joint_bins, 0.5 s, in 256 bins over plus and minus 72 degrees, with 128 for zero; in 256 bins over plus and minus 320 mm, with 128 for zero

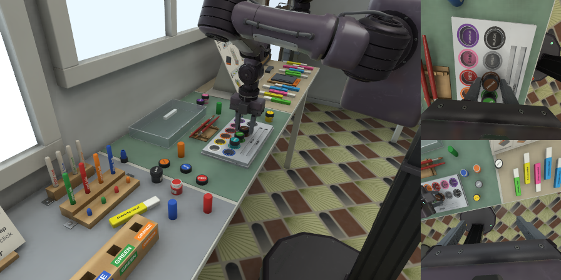R joints 140 42 -121 121 -77 33 156, 405 -180 263, 0 0 -100, 10 -99 0, 110. L joints 99 24 -117 107 -65 1 -86, 420 78 41, 0 0 -100, -97 -23 0, 41. Torso joints 707. Base. Camera -38 848 529, 53 -67 -52, -77 -64 4

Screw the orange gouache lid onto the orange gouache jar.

128 128 128 128 128 128 128 255 137 131 132 134 123 136 131 94 128 128 128 128
